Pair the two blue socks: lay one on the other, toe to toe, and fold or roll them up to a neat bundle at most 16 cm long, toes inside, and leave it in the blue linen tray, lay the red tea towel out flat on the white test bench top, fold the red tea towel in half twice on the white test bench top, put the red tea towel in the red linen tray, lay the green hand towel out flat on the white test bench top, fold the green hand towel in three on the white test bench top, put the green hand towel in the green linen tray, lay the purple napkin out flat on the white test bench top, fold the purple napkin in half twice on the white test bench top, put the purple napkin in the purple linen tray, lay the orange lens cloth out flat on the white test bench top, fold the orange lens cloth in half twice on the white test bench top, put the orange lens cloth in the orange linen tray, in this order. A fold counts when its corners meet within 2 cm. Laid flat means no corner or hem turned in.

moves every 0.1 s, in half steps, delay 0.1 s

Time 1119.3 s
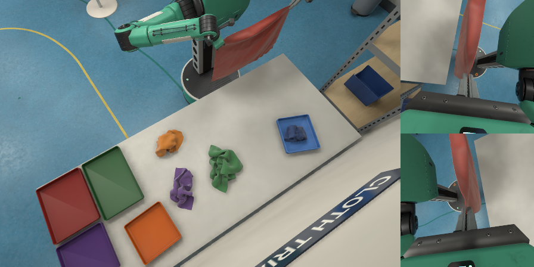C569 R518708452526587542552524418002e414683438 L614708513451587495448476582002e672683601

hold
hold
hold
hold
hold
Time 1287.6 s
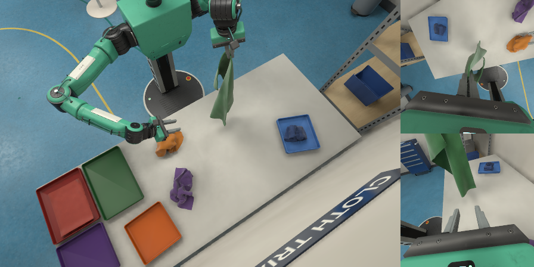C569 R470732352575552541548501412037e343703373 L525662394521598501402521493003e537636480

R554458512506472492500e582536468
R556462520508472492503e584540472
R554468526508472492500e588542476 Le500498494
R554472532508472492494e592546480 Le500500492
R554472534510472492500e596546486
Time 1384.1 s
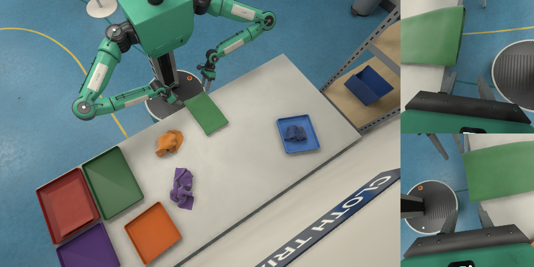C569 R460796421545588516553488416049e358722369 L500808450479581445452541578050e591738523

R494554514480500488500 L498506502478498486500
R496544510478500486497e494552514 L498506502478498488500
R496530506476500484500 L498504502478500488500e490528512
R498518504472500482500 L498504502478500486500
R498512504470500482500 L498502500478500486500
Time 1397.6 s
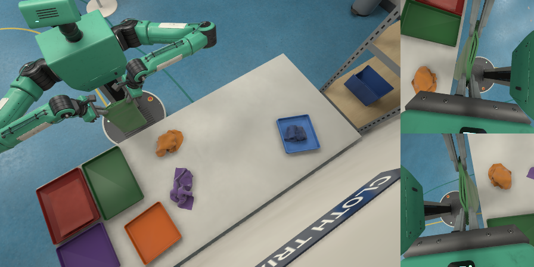C569 R376725363534587535553513416008e271693304 L399725378454588485448487584007e491690444

B500437500
R502498504500500502500 L502498504 B500440500
B500444500
B500449500
B500455500
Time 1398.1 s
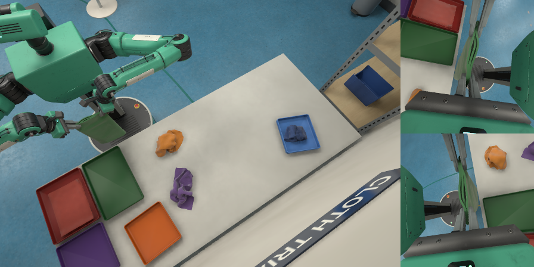C569 R348725346533587535553514416008e245693287 L372725360454588485447486584007e465690427

B500461500
R502498504 B500466500
B500473500
B500480500
B500486500
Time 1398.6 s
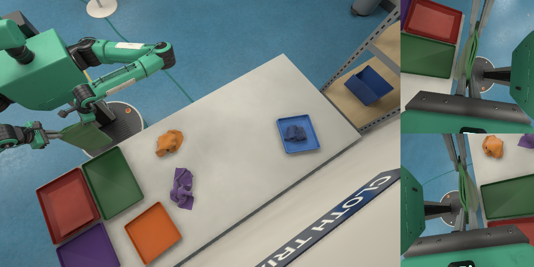C569 R333725337534587535553514416008e233693279 L357725351454588485447487584007e452690419

hold
hold
hold
hold
hold
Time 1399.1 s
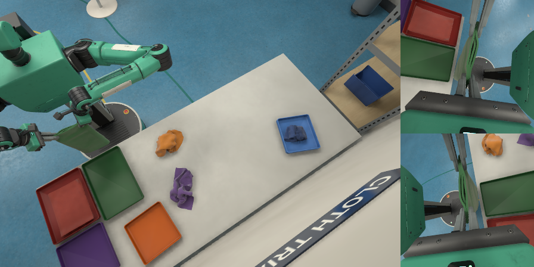C569 R331725335533587535553514416008e230693277 L355725349454587485447486584007e449690418

hold
hold
hold
R498510502 L498510502
R496524500 L496522500
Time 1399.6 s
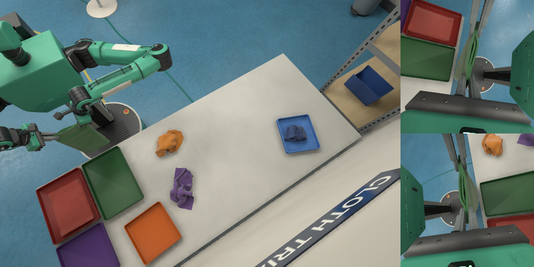C569 R331725335533587535553514416008e229693277 L354725349454587485447487584007e449691417

R496538496502500502500 L496536498504500502500
R496546494504500504500 L496546496
R500548490504500504500 L500550492504500502500
R502546486504500502500 L504544486504500504500
R510538478504502502500 L512538478504500504500e500522490
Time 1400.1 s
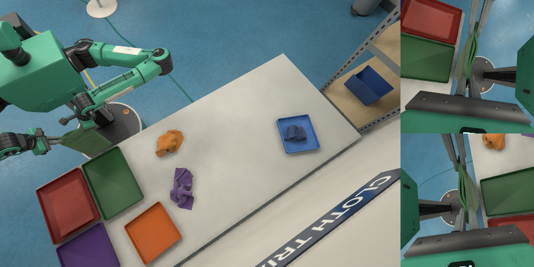C569 R331736333531587537553517417008e228701276 L354737348453587487448484584007e450698415

R518530470504502502500 L518530470504500502500
R522526464504500502500 L522526466504500502500
R524526462504500502500 L524528464504500502500
R524526462504500502500e516512498 L524526462504500502500
R522526462502500502500e518510496 L524526464504500502500e494516482
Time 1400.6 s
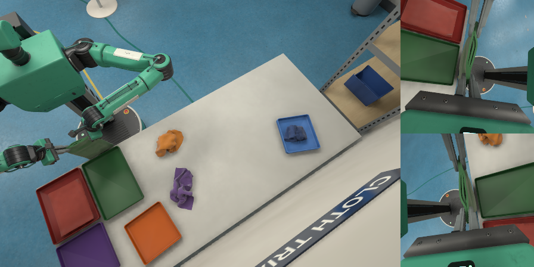C569 R336745324530586541552521417008e231706276 L360745338450586491448479583007e449703412

R522522464502500504500 L524522464504500502500
R522522464504500504500 L524520462504498502500
R522526462 L524526464504498502500
R524522460504502502500 L526522462504500502500
R524522460504502502500 L526520462504500502500
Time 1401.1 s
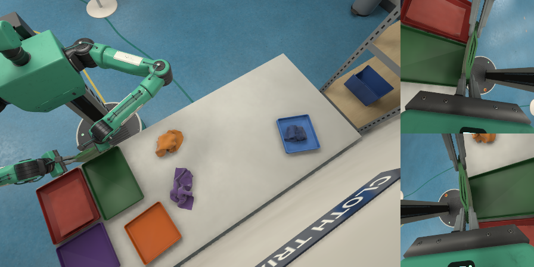C569 R342751314528586543552524418008e235709275 L366752329449586493448476582008e448706408

R524522460504500502500 L524520462504500502500
R524522462504500504500e530510498 L524522462504500502500e492512474
R524522462504500504500 L524522462504500502500e490512474
R524522462 L524522462504500502500e488512472
R522524462504500502500 L524524464504500502500
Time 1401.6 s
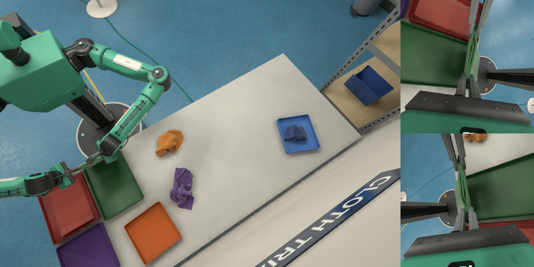C569 R350759302526584547551530419008e243714274 L373759317447585497450471581008e445711400

R522522462504500502500e532508500 L524524462504498504500
R522526464504500504500 L524526464506498504500
R522526464504502504500 L522528466506500502500
R522530466504502504500 L520530466506500502500
R522528464504500502500 L522530464504500502500
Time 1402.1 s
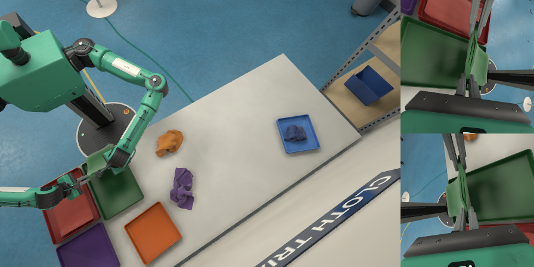C569 R356765293524583550550534420008e249717274 L379765308444583500450466580008e442714395

R522528464504500502500 L522528464504500504500
R522528466504500504500 L522528464506500504500
R520530466504500504500 L522530466
R520530466504500504500 L522530466504500502500
R520530466504500504500e548514508 L522532468506498502500
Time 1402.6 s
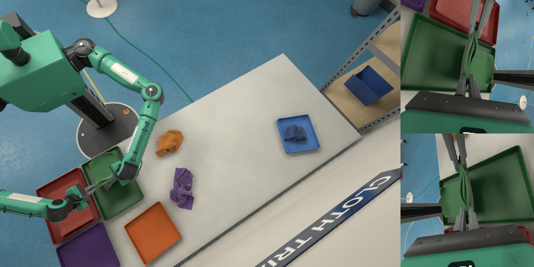C569 R362773283521581554549539422008e259722275 L385774297442581504451462579008e437720386

R520532466504502502500e550514510 L522532468506498502500e468518460
R520532468504502502500e552518512 L520532470504500502500e464516458
R518534470504500504500e558518516 L520532470504500502500e460516456
R518536468504500504500e564522518 L520536470506500502500
R520536466504500504500e568522522 L520532468506500502500
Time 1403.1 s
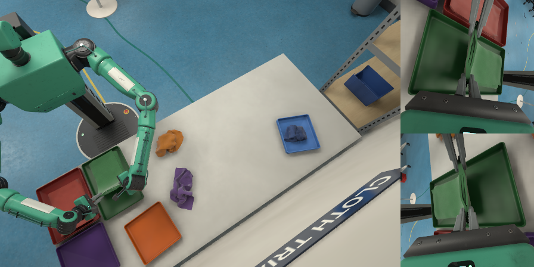C569 R368783273519579558548544424008e274727279 L392784287440579508452456576008e427726374

R520536468504500504500e574520528 L518532468504500504500
R518534470504500502500e580518534 L518534470504500502500
R518532472502500502500 L518534472504500502500
R514528478 L514528478
R508522488500500502500 L508520488
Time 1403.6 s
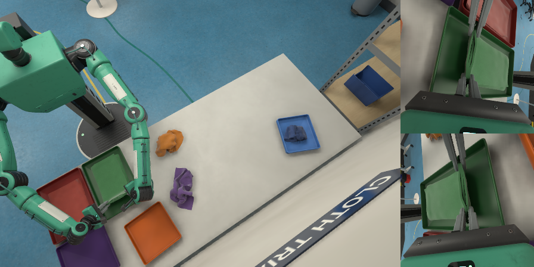C569 R374793264517577561547548426008e293732287 L397794278437577511454452575008e410731361

R502510496 L502508498
hold
L498496506
hold
hold
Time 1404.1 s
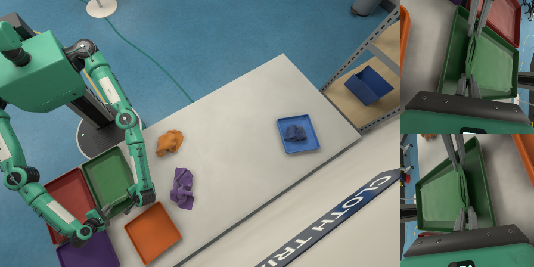C569 R375796262517577561547548426008e297732290 L398796277438577511454452575008e406732358

hold
hold
R496496506
R494494508
hold
R494496506
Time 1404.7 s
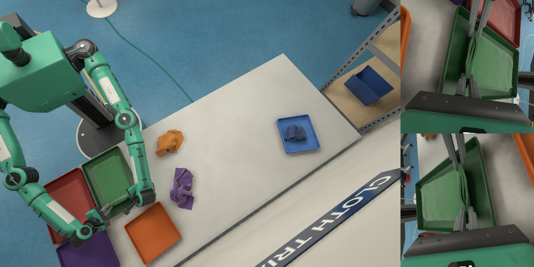C569 R375795262517578561547548426008e296732289 L398796277438577511454452575008e406732358

hold
hold
R498488502 L498486506498500498500
R500476502496500498500 L498474506496500498500
R502460500492502494500 L502458504494500496500
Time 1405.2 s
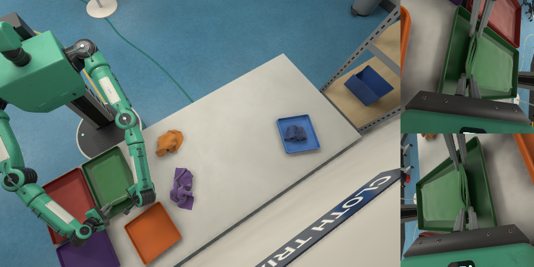C569 R374795262517577561547548426008e295732288 L398795277438578511454453575008e407731359

R500450500490502494500 L500450504492500494500
R500444496490500494500 L500444502490500494500
R502444496490500494500 L502446500490500494500e526468516
R504446496490500492500e486468488 L504446496488498494500e522466512
R504446494488500492500 L504446494488500494500e516470512
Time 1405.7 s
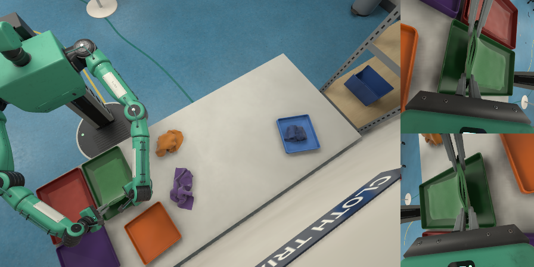C569 R376781261522582553549538421008e284724282 L399782276443582504451462579008e420722367

R504446494488500492500 L504446494488500492500e512472506
R504450494488500494500 L504448494488500492500e510474506
R506446490488500494500 L506444492488500494500e506472504
R506446492488500492500 L506444492488500494500
R506446492488500492500 L508446492488500492500
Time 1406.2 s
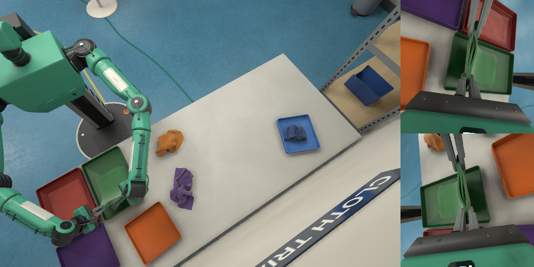C569 R377769259527585545551527418008e280716280 L400769274447585495449473582007e424716370

R506448492488500492500 L506448492488500492500
R506446490488500492500 L506446490486500492500
R508446488486500492500 L506446488486500490500
R508446488486500490500 L508448486486500490500e498470500
R508448486486500490500 L510448486484500490500e500470500
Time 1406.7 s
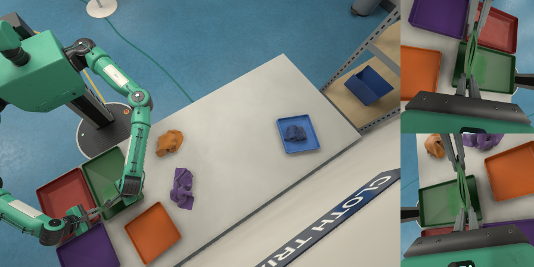C569 R380754255534588534553512416008e277708278 L402754270455588485447488584007e427706373

R508450484484500490500 L510448486484500492500e500474500
R510448486484500490500 L510448486484500492500
R508450486486500492500 L508450484484500490500
R510450484486500492500 L510450484486500490500
R514452480482500488500 L512452480484500488500
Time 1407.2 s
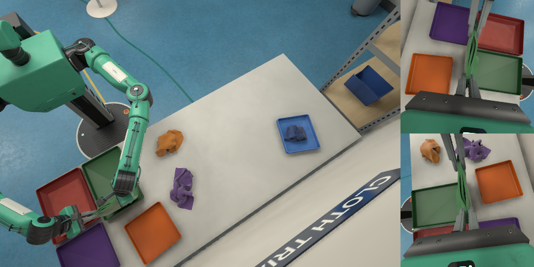C569 R382742251540588524553498415008e275703278 L405742266461588473447502585007e428701374

R514460476480500488500e502478504 L516458476480500488500
R514472476480500488500 L514472476480500488500
R514488482482502488500 L514488480482500488500e498496502
R508506488486502490500 L508506488484500492500e504502504
R502516494492500494500 L504518494490500494500
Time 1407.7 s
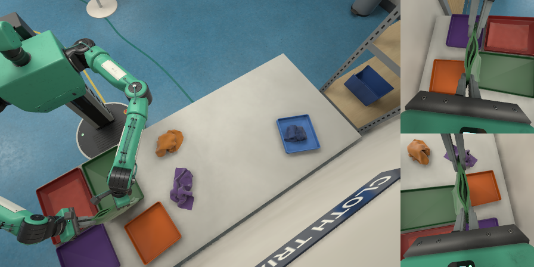C569 R386734245550586508552477417008e273699278 L409734259471586459449522583007e428697375

R500512498 L500512500
R498504502498500498500
L498498504498500500500
hold
hold
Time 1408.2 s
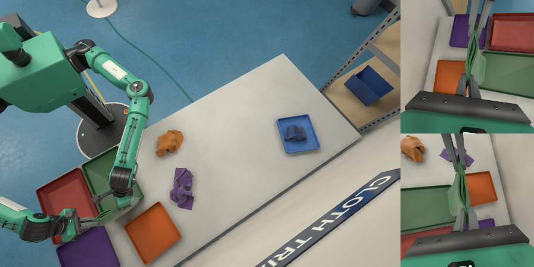C569 R386736244552585506551474418008e272700277 L410736259472585456449525582007e429698376

hold
hold
R500498500
R502500500
R500500500 L500498502
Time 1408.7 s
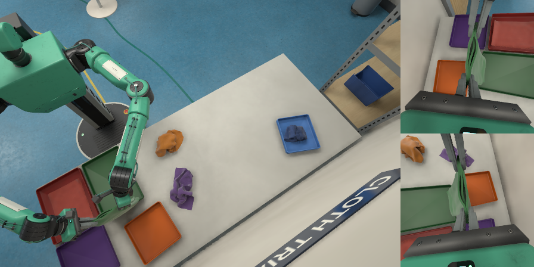C569 R387736244552585506551474418008e273701278 L410736259472585456449526582007e429698376

hold
L498498502
hold
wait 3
R500492502498500500500 L500494502
R500488500 L502490500498500498500
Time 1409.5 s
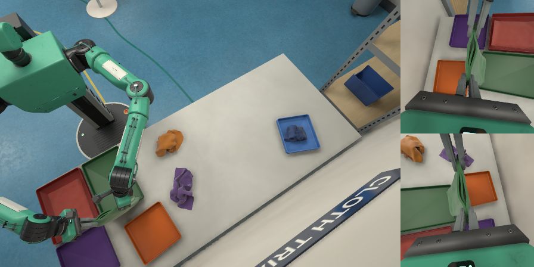C569 R387737243552585506551474418008e273701278 L410736259472585456449526582007e429698376

R502484498496500498500 L502484498496500498500
R502480496 L502480496496500498500
R502478496496500498500 L502478496496500498500
R502478496496500498500e510488504 L504478494496500496500
R502478496496500498500 L504478494
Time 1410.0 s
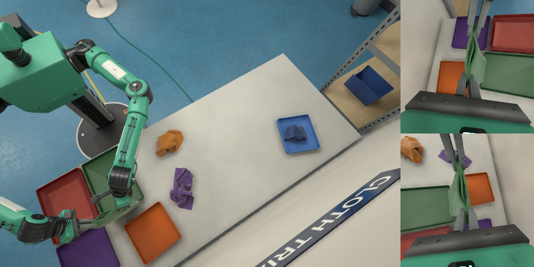C569 R388732242553585504551472419008e274698278 L411732257473585454449528582007e428696375

R502480496496500498500 L504480496496500498500
R502488494494500496500 L504488494494500496500
R504494492494500496500 L506494492492498496500
R502504496494500496500 L502504496494498496500
R500512502 L500514502496500498500
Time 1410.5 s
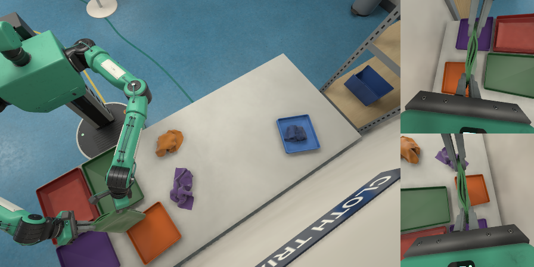C569 R389729240555584501551468420008e274697278 L412729255475584451450532580007e428695375

R496516504 L496516506
R496518506 L496516508
R496518506 L496518508
R496516506 L496518508
R496514506 L496514506
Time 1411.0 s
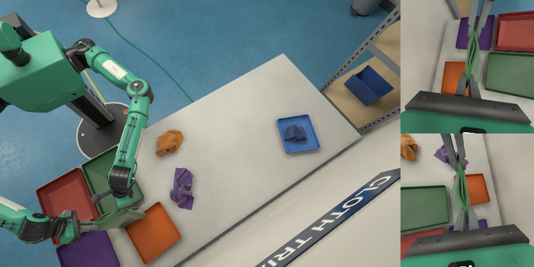C569 R389734241555583500550466420008e272700277 L412734256476583450450534580007e430697376

R496510506 L498508504
L498502504
hold
hold
hold
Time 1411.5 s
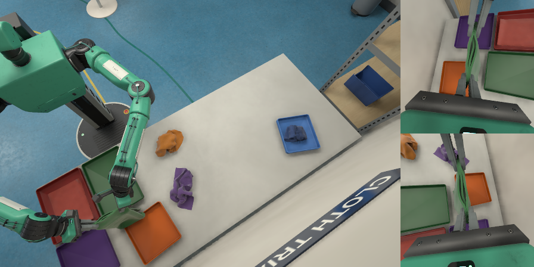C569 R388737241555583500550466420008e271701277 L411737256476583450450534580007e430699377

hold
hold
hold
L498496504
hold
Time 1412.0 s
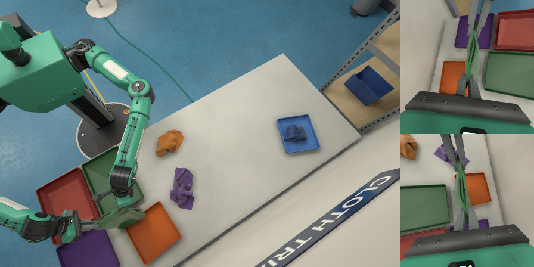C569 R388737241555583500550466420008e271701277 L411737256476583450450534580007e430699377

hold
hold
hold
hold
hold
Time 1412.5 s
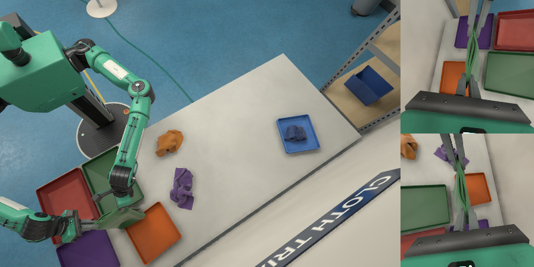C569 R388737241555583500550466420008e271701277 L411737256476583450450534580007e430699377

hold
hold
hold
hold
R494500510 L494498510498500498500
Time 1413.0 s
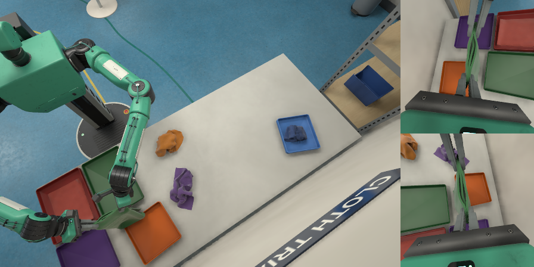C569 R388737241555583500550466420008e271701277 L411737256476583450450534580007e430699377

R488500520498500498500 L488500518
R480500530496500498500e472496494 L482502530496500498500
R476502536494500498500e464494494 L476502538494500498500
R476502540494500496500e462498494 L474502540494500496500
R476504540496500496500 L474504540e518494528
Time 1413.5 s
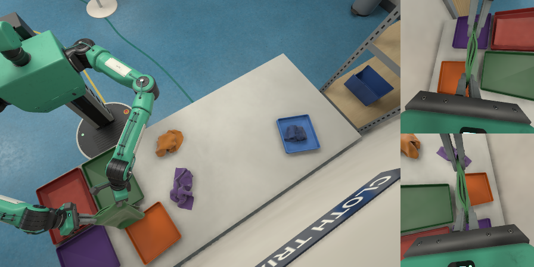C569 R384738249557582497550463422008e262700275 L406738264478582447451538579007e436698385

R474502536496500498500 L474506538496500498500e516494526
R474504538496500498500 L476506538496500498500e516498528
R476506540496500496500 L478508538494500496500e516502526
R478506538494500496500 L478506538494500496500e516500526
R476510538494500496500 L476510538494502496500e514502526
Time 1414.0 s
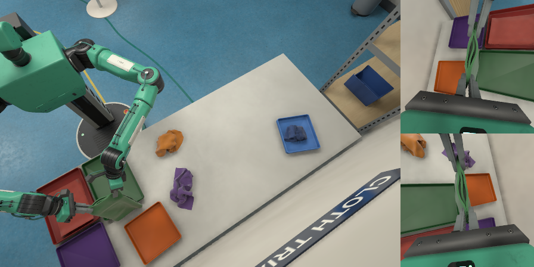C569 R378739257559580494548459423008e254699275 L401740272480580444452542577007e440697391

R476514538494500496500 L476512538492502496500
R476514536494500496500 L478514536492500496500
R478512536492500496500 L478512536494500496500
R478514536492500496500 L476514536494500496500
R478514536494500496500 L478514536492500496500
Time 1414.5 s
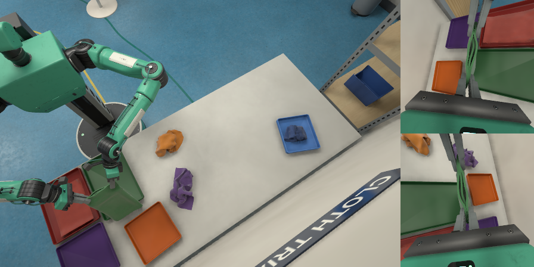C569 R372743267562578489547452426008e245700275 L395743282482578439454548575007e444697399

R476516536494500496500 L478516536492500496500
R478516536492500494500 L478516536494500496500e508502516
R478518534492500494500 L478518534494500494500e506502514
R478520534492498496500e484510500 L478518532492500494500e506508514
R480526532494500496500e484512500 L480524532492500496500
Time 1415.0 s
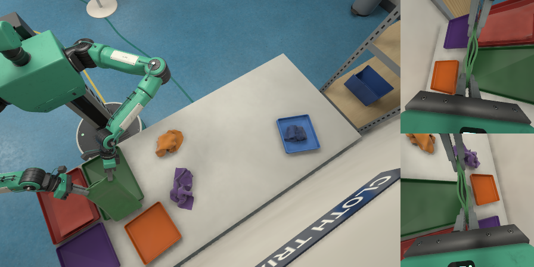C569 R366748276565574484544446429008e238702275 L389748291486574435455554571007e446697405

R482524530494500496500 L482524530492500496500
R482530530492500496500 L482528530494500496500
R482530528492500496500 L482528530494500496500
R482528528494500496500 L482528530492500494500
R482526528494500496500 L482530530492500494500
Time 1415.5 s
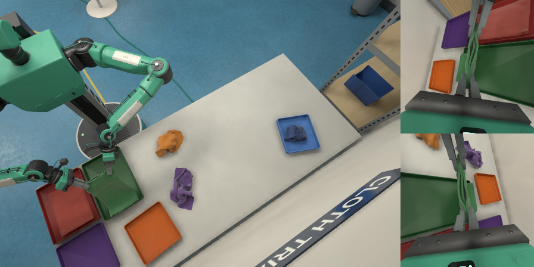C569 R361756284568571480542440432008e234706275 L384756298489571430457560568007e448702408

R482528528492500496500 L482528528492500496500
R482528528492500494500 L482528528492500496500
R482528528492500494500 L484530528494500496500
R482530528492500496500 L484528530494500494500
R482530528492500496500 L482528528492500494500
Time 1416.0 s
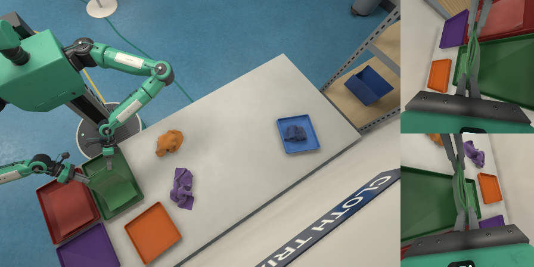C569 R356765291571566475540433437008e230716276 L380765307492566425460566563007e449712412

R484530528494500496500 L484530528492500496500
R484530526494500496500e494530504 L484532526492500496500
R484532526492500496500e496532504 L484532526492500494500
R484532524492500494500e494536506 L486532524492500494500e498534504
R486532524492500494500 L486532522492500496500
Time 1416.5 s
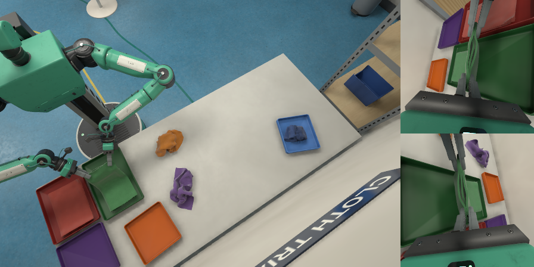C569 R353773298573562472537429441008e228723277 L376773313494562422463572559007e449721414

R484534522492500496500 L486534522492500496500
R486534524492500496500 L486536524492500496500
R486534524492500494500 L484534524492500494500
R486534524492500494500 L484534524492500494500
R484534522492500496500 L484534524492500496500
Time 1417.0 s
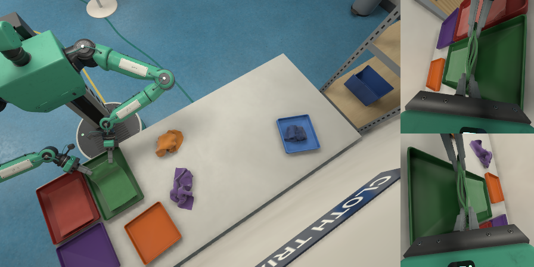C569 R349783304576556467534423446008e226736280 L372783319497556417467577554007e448734416

R486534522492500496500 L486534522492500496500
R486536524494500496500 L486536522494500496500
R486534522494500496500e496532512 L486534522494500496500e492532506
R488528518494500496500e496524510 L488526518494500496500
R492518512 L492518514
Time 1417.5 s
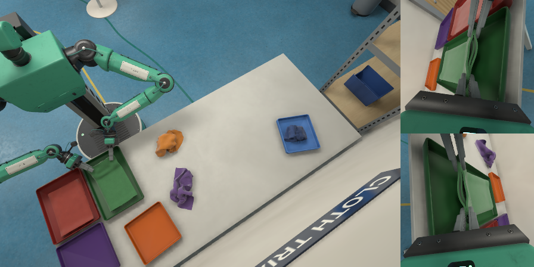C569 R345792309578552465532419451008e224743283 L368792324498552415469581550007e446742419

R494510508 L496510508498500498500
hold
hold
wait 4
L500500500
hold
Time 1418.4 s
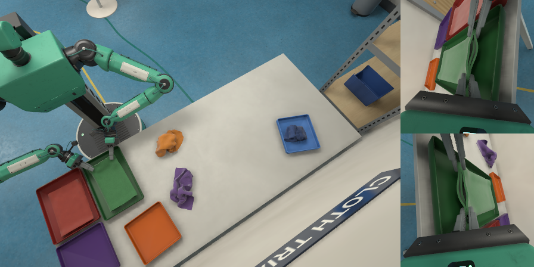C569 R345794310578551464531419451008e224746284 L368794325498551414470582549007e445744419

L500498502
hold
R500498502498502498506 L500498502498500500507
R500496500 L500496500
R502494498500500500509 L502494498500500500516
R502490496 L502490498
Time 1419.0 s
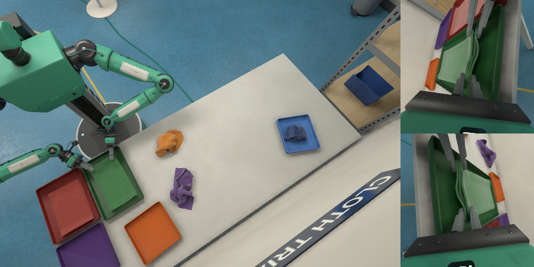C569 R345793310578551463530418451022e224746284 L368794325498551414469582549023e445744420

R500490496500500500503 L504488498500500498503
R494488502 L502486506
R486484508 L500486516
R480482512 L498484524500500502500
R476482512502500502500 L498482528502500504500
